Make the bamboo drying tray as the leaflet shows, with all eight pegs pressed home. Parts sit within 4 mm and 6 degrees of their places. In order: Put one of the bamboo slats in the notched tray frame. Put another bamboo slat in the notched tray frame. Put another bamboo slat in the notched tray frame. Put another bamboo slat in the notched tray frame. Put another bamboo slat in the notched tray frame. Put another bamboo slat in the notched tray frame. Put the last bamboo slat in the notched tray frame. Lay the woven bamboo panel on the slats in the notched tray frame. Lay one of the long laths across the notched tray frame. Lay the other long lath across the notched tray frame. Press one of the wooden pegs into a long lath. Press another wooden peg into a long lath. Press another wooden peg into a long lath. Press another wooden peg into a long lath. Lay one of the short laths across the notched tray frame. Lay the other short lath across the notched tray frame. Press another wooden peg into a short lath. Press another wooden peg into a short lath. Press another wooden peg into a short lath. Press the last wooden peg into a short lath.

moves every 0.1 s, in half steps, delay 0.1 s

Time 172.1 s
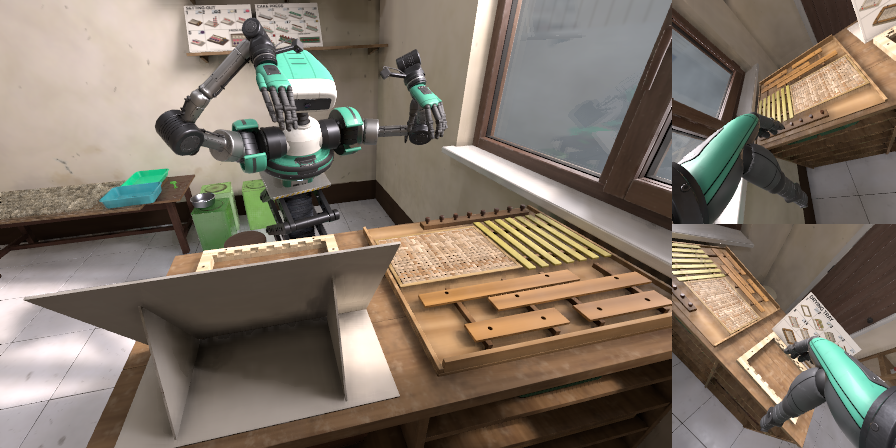C530 R461543452500600500544500410096t515488623i521606624m504606625r487607622l472604602e386549461 L561563493500600500456500590096t515512623i521394624m504394625r487393622l472396602e580578563

hold
B501501499
B505503496
R500500500 B510506491
B515510486
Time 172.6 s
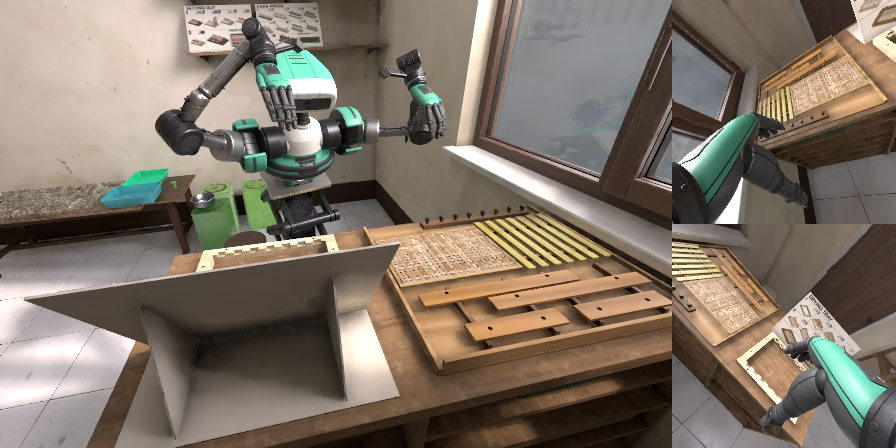C530 R461542451500600500544500410096t515488623i521606624m504606625r487607622l472604602e386549461 L561563492500600500456500590096t515512623i521394624m504394625r487393622l472396602e580577562

B520513482
B524515479
B528517475
B531519471
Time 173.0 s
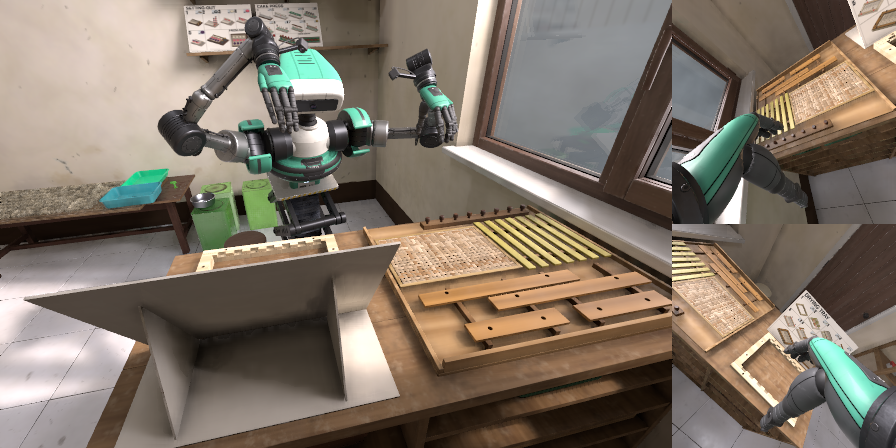C530 R463543445500600500539500408096t515488623i521606624m504606625r487607622l472604602e388549459 L566563479500600500461500592096t515512623i521394624m504394625r487393622l472396602e588578551

B535521469
B537523468
B538524466
B539524465
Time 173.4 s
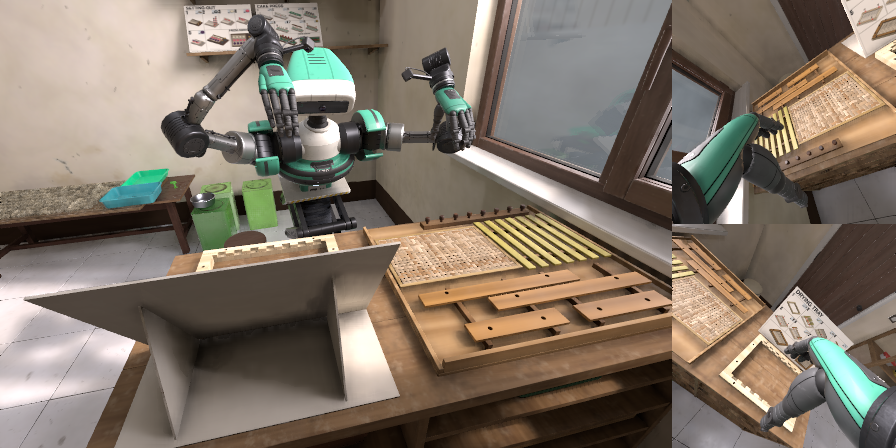C530 R465543434500600500530500405096t515488623i521606624m504606625r487607622l472604602e392549455 L571563459500600500470500595096t515512623i521394624m504394625r487393622l472396602e599578529

B539524465
L498498501 B539523465
B537523467
B535522469
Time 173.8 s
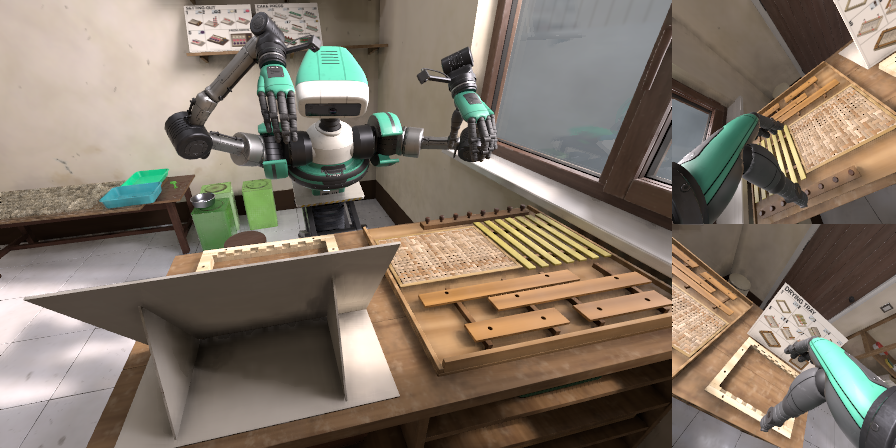C530 R467543422500600500520500402096t515488623i521606624m504606625r487607622l472604602e396549451 L574563436500600500480500598096t515512623i521394624m504394625r487393622l472396602e609578503

B532520471
B529518474
B525516477
B521513481
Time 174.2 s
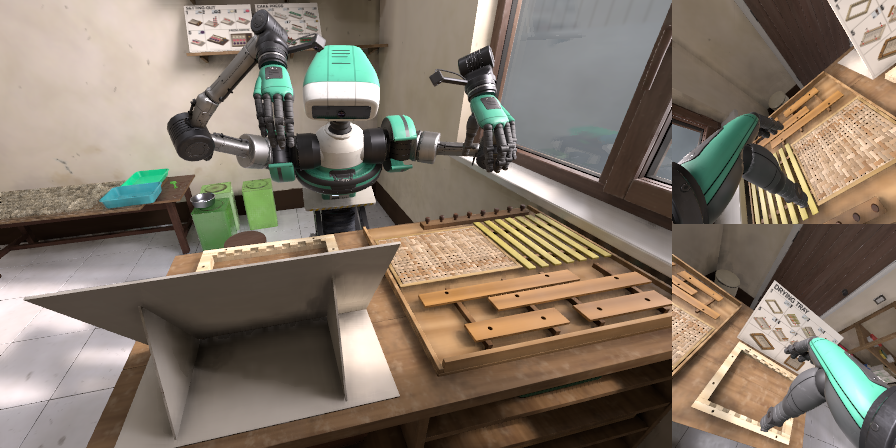C530 R467543412500600500512500401096t515488623i521606624m504606625r487607622l472604602e400549446 L576563417500600500488500599096t515512623i521394624m504394625r487393622l472396602e616577480

B517510486
B511507490
R499498503 B506504494
hold
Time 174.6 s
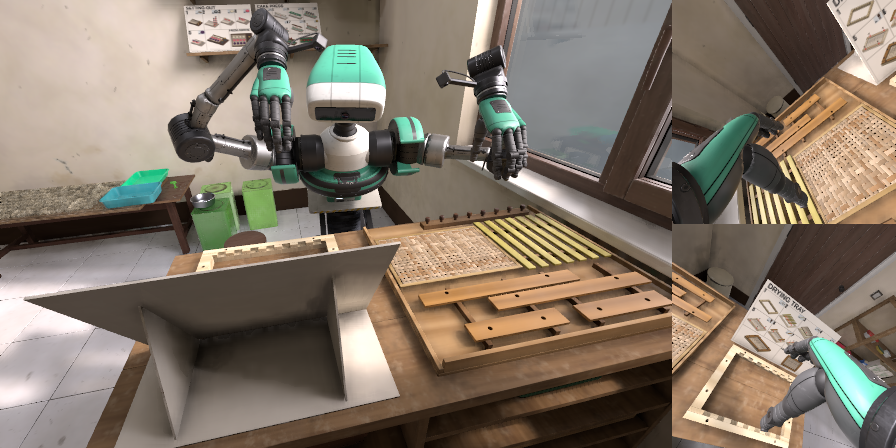C530 R467543407500600500508500400096t515488623i521606624m504606625r487607622l472604602e401549444 L576563408500600500492500600096t515512623i521394624m504394625r487393622l472396602e619577468

hold
hold
hold
hold
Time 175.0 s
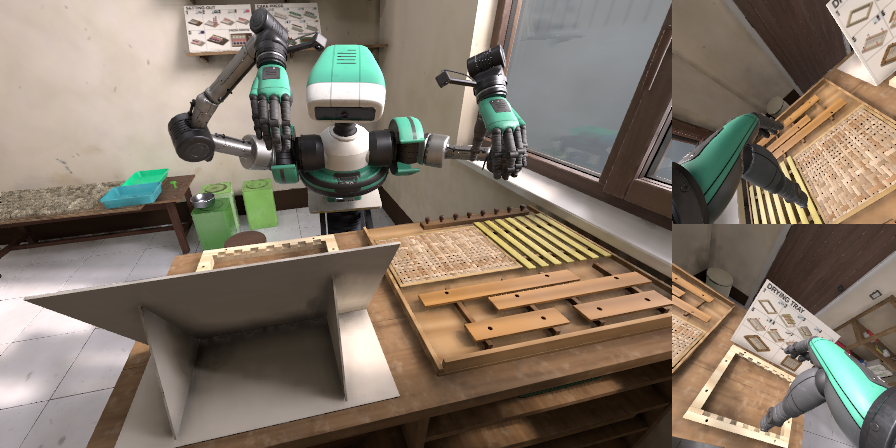C530 R467543407500600500508500400096t515488623i521606624m504606625r487607622l472604602e401549444 L576563408500600500492500600096t515512623i521394624m504394625r487393622l472396602e619577467

R499492503 L499492503
R498476507498500501500e500480506 L500474504498500501500e498480505
R500462506e502466510 L500462504e495466510
R501462504e502464510 L500462504e494464513
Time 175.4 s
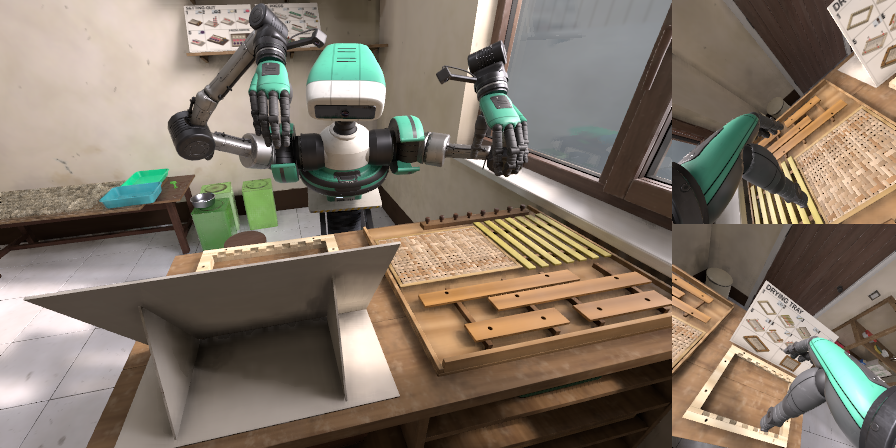C530 R467539408500600500508500400096t515488623i521606624m504606625r487607622l472604602e401548444 L576560408500600499492501600096t515512623i521394624m504394625r487393622l472396602e619576467

R501484497502500499500 L500486500502500499500e493482503
R502502493 L500502494
R499508492
hold
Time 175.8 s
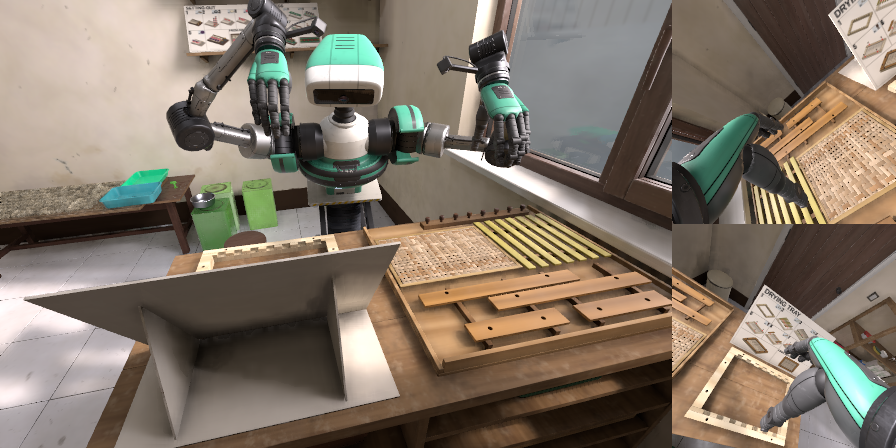C530 R467537408500600500508500400096t515488623i521606624m504606625r487607622l472604602e401543446 L576557409500600500492500600096t515512623i521394624m504394625r487393622l472396602e618571468

hold
hold
L501500502
L503504501503506497500
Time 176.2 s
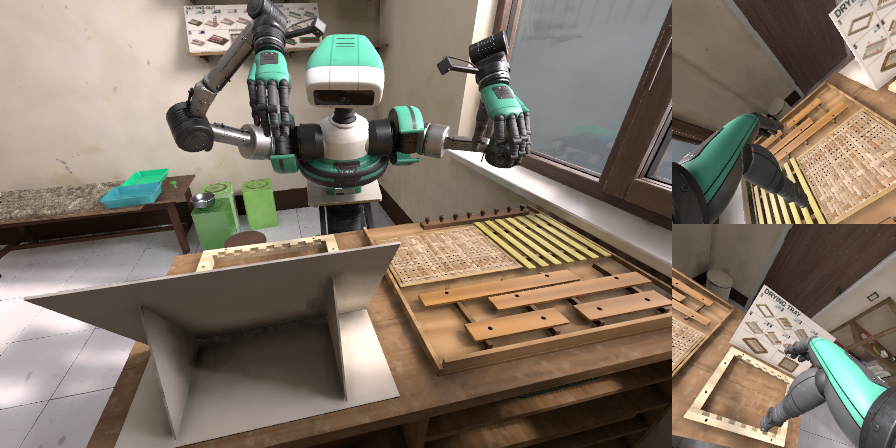C530 R467536408500600500508500400096t515488623i521606624m504606625r487607622l472604602e401543445 L576557409500600500492500600096t515512623i521394624m504394625r487393622l472396602e618572468

L508510503508514493500e506494509
L512516508513524489500e511488517
L518524512516534485500e515486526
L526530516519542484500e518484534
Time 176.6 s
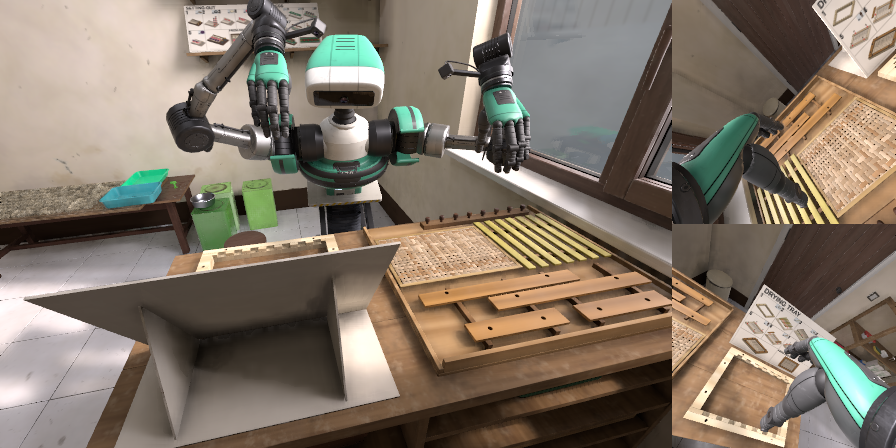C530 R467537407500600500508500400096t515488623i521606624m504606625r487607622l472604602e401543445 L578560410507600506505493600096t515512623i521394624m504394625r487393622l472396602e619571470

L533534519525550486500e520482541
L541538523524556491500e519482544
L545538523522560496500e520484550
L549540526518560502500e520488557
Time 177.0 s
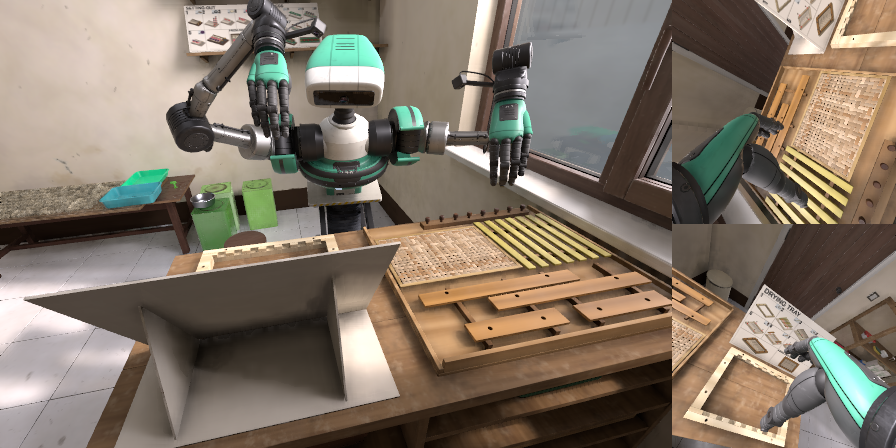C530 R467537407500600500508500400096t515488623i521606624m504606625r487607622l472604602e401543445 L586567414521596518540475588096t515512623i521394624m504394625r487393622l472396602e623567478

L550538530514560509500e520490561
L550536530508558516500e517494560
L549530526500552522500e514498559
L546528525495544526500e511504556
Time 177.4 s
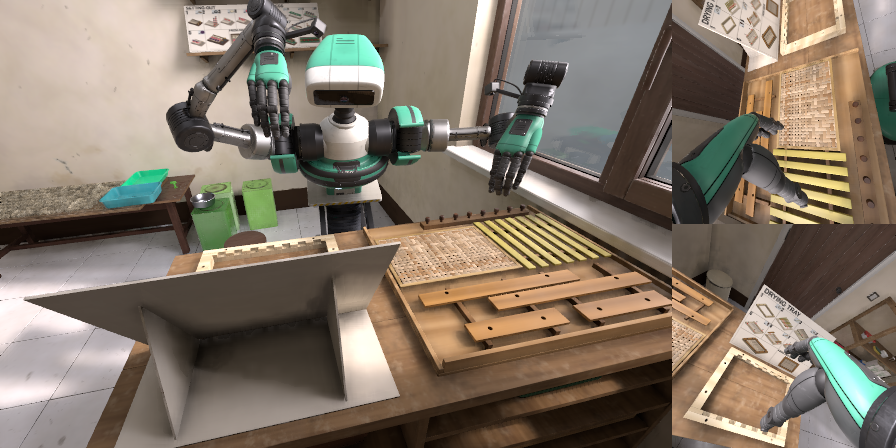C530 R467537407500600500508500400096t515488623i521606624m504606625r487607622l472604602e401543445 L596575420521596517575473561096t515512623i521394624m504394625r487393622l472396602e627565490

L541526523491538525500e509504550
L535522518488532524500e504504543
L527516515486524520500
L521512511489516515500
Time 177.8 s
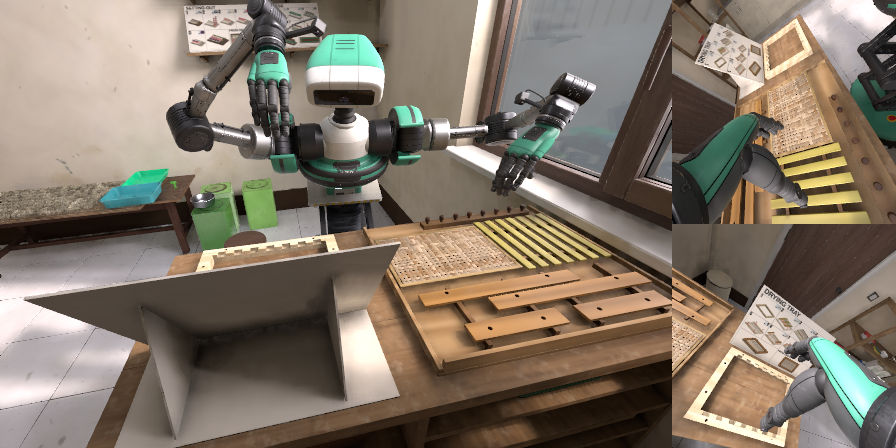C530 R467536408500600500508500400096t515488623i521606624m504606625r487607622l472604602e401543446 L604581424506600505591492540096t515512623i521394624m504394625r487393622l472396602e628566501

L513508506491508510500
L505502502495504504500
L501500502
hold
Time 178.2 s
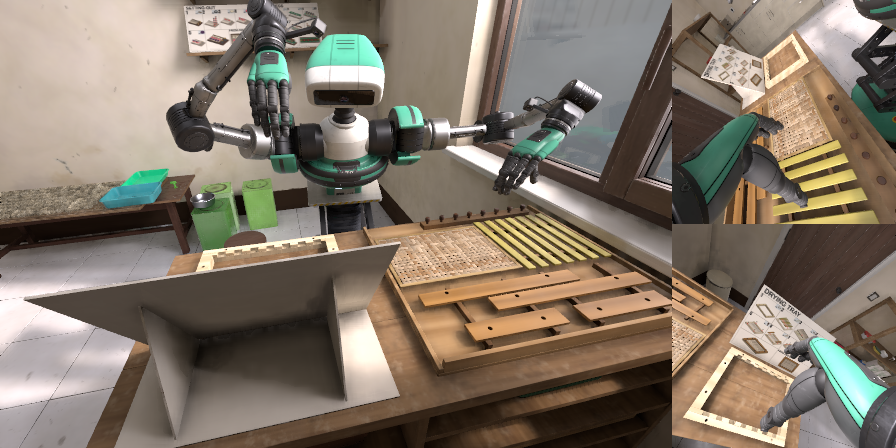C530 R467536407500600500508500400096t515488623i521606624m504606625r487607622l472604602e401543445 L606582425500600500594500535096t515512623i521394624m504394625r487393622l472396602e629566506

hold
hold
R503502501502498499500
R508504503503496497500
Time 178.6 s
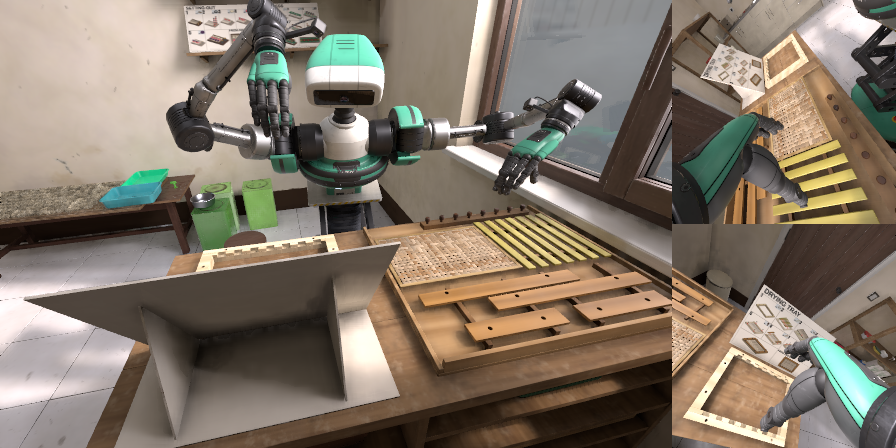C530 R467536407500600500508500400096t515488623i521606624m504606625r487607622l472604602e401543445 L606582425500600500594500535096t515512623i521394624m504394625r487393622l472396602e629566506

R513508506506492493500e495500504
R516512509509490490500e491504506
R520514512510486487500e490506506
R526516516512484482500e488508507
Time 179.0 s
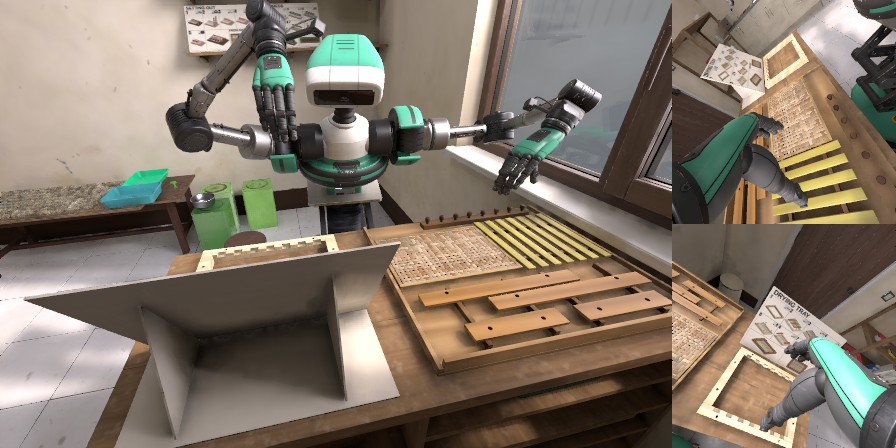C530 R470539409505600505514505401096t515488623i521606624m504606625r487607622l472604602e401543446 L606582425500600500594500535096t515512623i521394624m504394625r487393622l472396602e629566506

R530514523515482479500e486510508
R532516528520480475500e484514508
R537514533523480472500e482516509
R540508536526480466500e479516512
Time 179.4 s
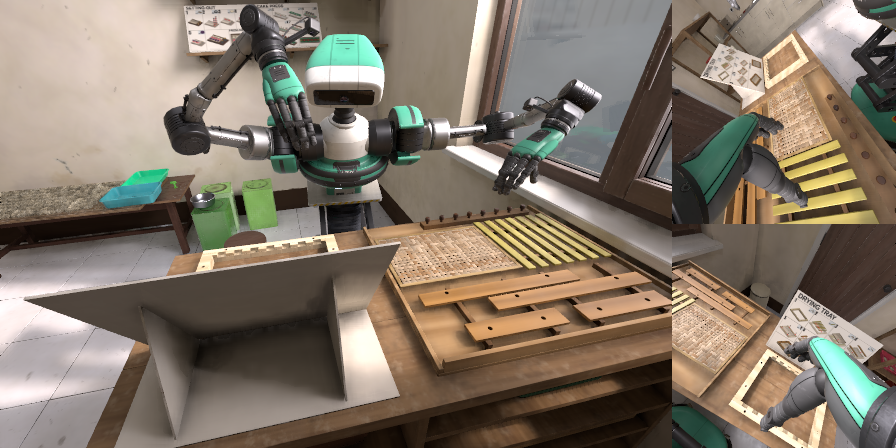C530 R477542414519596519529513405096t515488623i521606624m504606625r487607622l472604602e398546447 L606582425500600500594500535096t515512623i521394624m504394625r487393622l472396602e629566506

R542500542530480460500e480514514
R542492548534482455500e477516518
R540480549539484451500e477518518
R536464548542486447500e476518520
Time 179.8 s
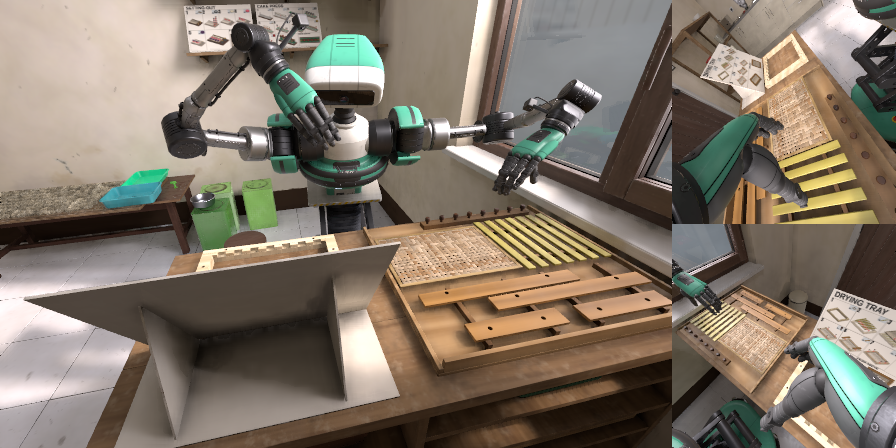C530 R487541425541580543547522415096t515488623i521606624m504606625r487607622l472604602e394549450 L606582425500600500594500535096t515512623i521394624m504394625r487393622l472396602e629567506

R530450544547490443500e473522524
R524436534551496439500e472524526
R514420518554502436500e473524525
R499410503560506434500e472524528 L500498500
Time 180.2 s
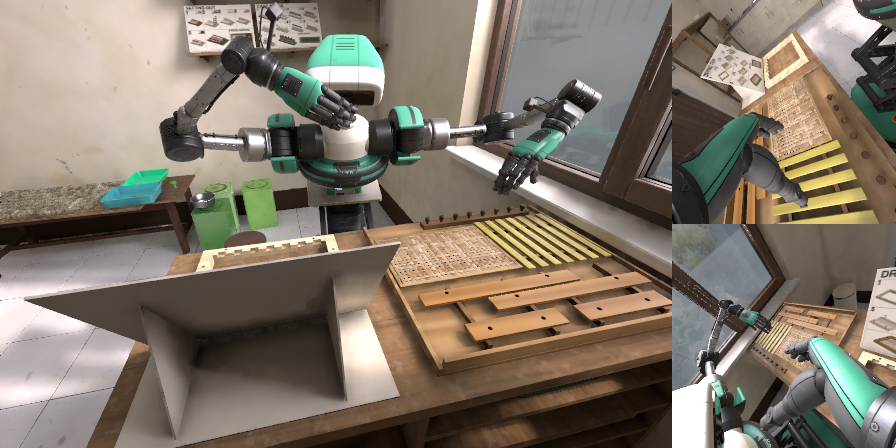C530 R494528434563539567562527426096t515488623i521606624m504606625r487607622l472604602e389552454 L606582425500600500594500535096t515512623i521394624m504394625r487393622l472396602e629567506

R484404481564512432500e471522531
R468404457570518432500e472522532
R451412429574522432500e473524534
R432426404578526435500e475522535
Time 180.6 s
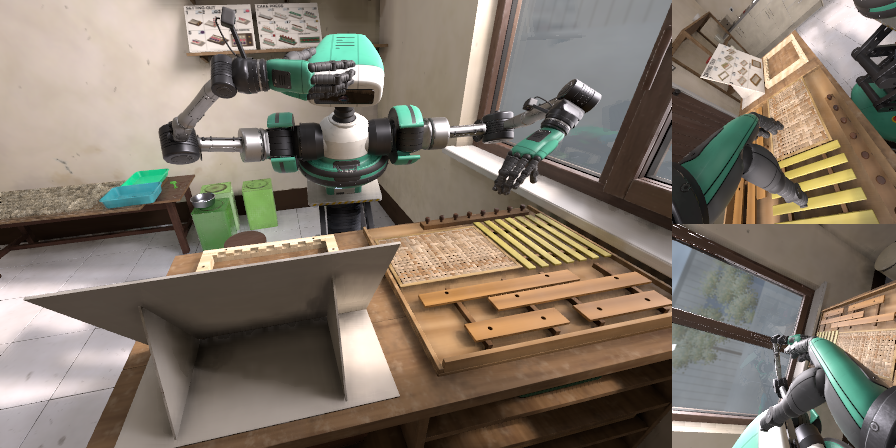C530 R491506428573473563569528433096t515488623i521606624m504606625r487607622l472604602e383557460 L606582425500600500594500535096t515512623i521394624m504394625r487393622l472396602e629566506

R416446383583532438500e476518537
R402476369588534440500e477518539
R392512360592536445500e479520540
R384548356594536450500e481520540
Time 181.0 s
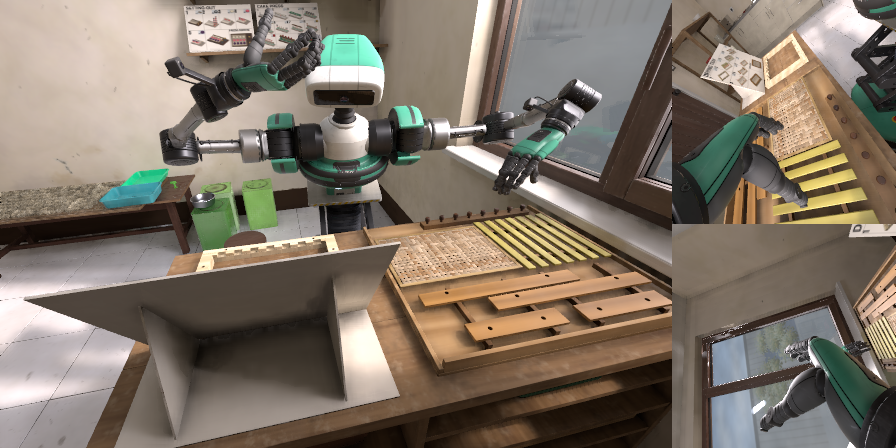C530 R472495401557419514568537437096t515488623i521606624m504606625r487607622l472604602e379561468 L606582425500600500594500535096t515512623i521394624m504394625r487393622l472396602e629566506

R381586366598536453500e482518541
R383620382601534456500
R388650406602532460500
R391670431602528460500
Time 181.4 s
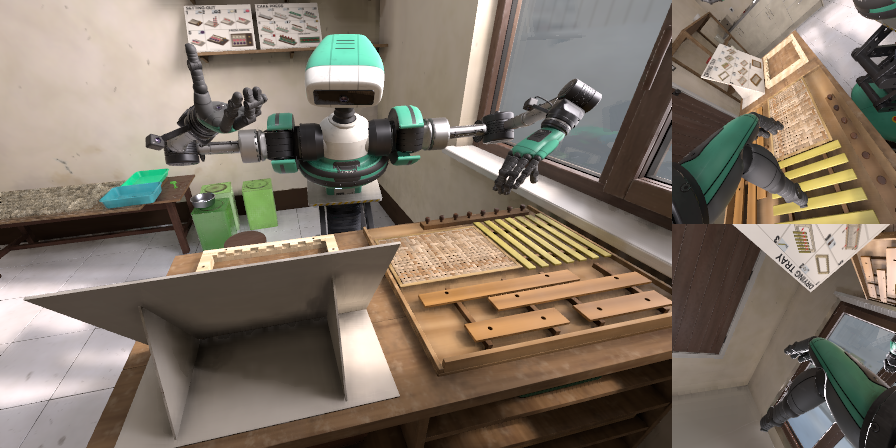C530 R446515372524421443569555453096t515488623i521606624m504606625r487607622l472604602e375565477 L606582425500600500594500535096t515512623i521394624m504394625r487393622l472396602e629566506

R389680458602526458500
R376680480600528453500
R363668502596532443500
R355652524592536434500
